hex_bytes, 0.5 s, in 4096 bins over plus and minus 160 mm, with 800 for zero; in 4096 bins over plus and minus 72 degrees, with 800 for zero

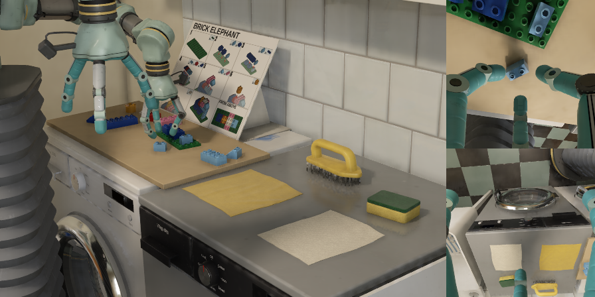R -203 346 1178, 0 100 0, -4 0 100, 142, tips 0 -82 147, 71 41 147, -71 41 147. L -176 592 1818, 0 100 0, 98 0 -19, 41, tips 0 28 146, 25 -14 147, -25 -15 147. Base. Camera 664, -1 34 94, 100 3 0

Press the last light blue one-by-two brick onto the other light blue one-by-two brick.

8008008008008008000008008008008008008008008008008047FE927800800800B61800800800800800800800800800800800800
